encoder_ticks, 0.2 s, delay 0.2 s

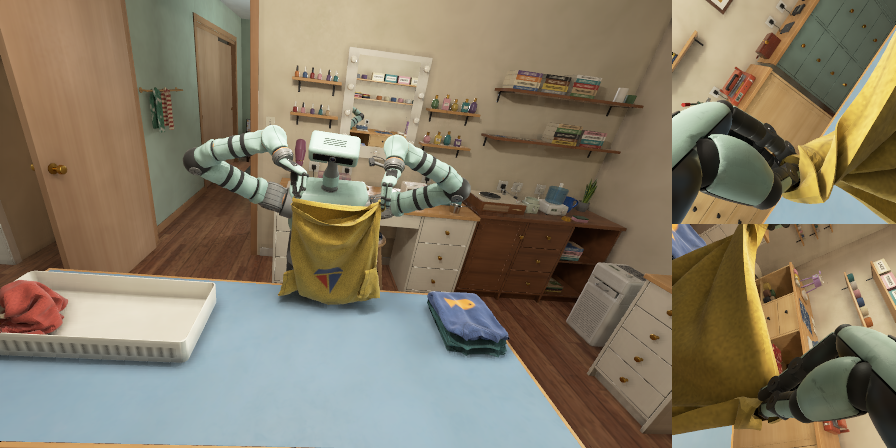R joints 133 88 -63 126 129 -79 40, 404 -125 1206, 40 0 -92, 52 82 23, 0, tips 13 34 106, 20 40 105, 6 41 107. L joints 125 79 -49 123 136 -117 100, 408 147 1203, 18 0 -98, -95 28 -17, 0, tips 15 -42 100, 19 -50 106, 4 -41 103. Torso joints 161. Base. Camera 1271 -110 1514, -91 12 -41, 8 99 11
3558,3053,1335,3479,3516,1152,2506,0,13,34,106,20,40,105,6,41,107,3466,2945,1492,3449,3595,718,3186,0,15,-42,100,19,-50,106,4,-41,103,161,0,0,2048

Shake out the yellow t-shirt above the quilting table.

3478,3039,1289,3475,3413,1244,2453,0,15,58,96,16,29,100,4,32,102,3338,2923,1515,3463,3459,778,3140,0,18,-68,82,16,-21,90,4,-34,98,160,0,0,2048
